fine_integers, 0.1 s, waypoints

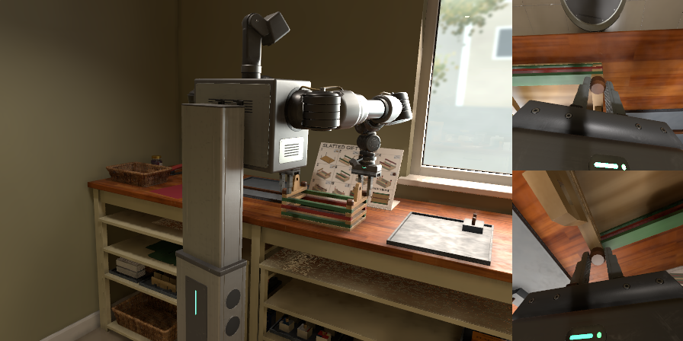R 600 -146 120, 0 0 -100, -2 100 0, 27. L 376 95 120, 0 0 -100, 8 100 0, 27. Base. Camera -904 -900 515, 73 66 -19, 68 -74 3
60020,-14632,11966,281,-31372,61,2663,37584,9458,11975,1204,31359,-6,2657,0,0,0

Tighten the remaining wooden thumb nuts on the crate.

59954,-14570,11891,742,-31366,51,3463,37629,9492,11969,668,31450,31,3456,0,-1,-2
